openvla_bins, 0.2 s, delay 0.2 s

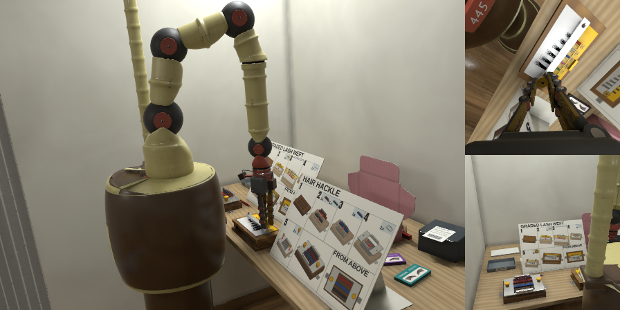R 118 238 1340, 9 96 25, 49 -26 83, 23. Base. Camera 662, -9 -96 -25

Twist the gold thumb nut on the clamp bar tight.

128 128 128 136 215 151 0 128 128 128
